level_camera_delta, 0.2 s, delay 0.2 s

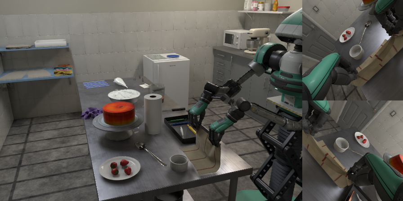R 239 616 1284, 0 100 0, -84 0 -54, 0, tips 15 41 124, 22 51 126, 3 47 125, -12 47 122, -28 49 109. L 298 614 1108, 0 100 0, 100 0 5, 0, tips 13 -41 125, 22 -50 125, 4 -51 125, -12 -47 122, -28 -49 109. Base. Camera 1594, 0 34 94, 100 1 0

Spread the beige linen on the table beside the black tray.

R535539513500500500500t504534482i496479490m502491495r500501500l500500500 L535541512500500500500t506465482i496520490m501510495r500500500l500499500 B500500500
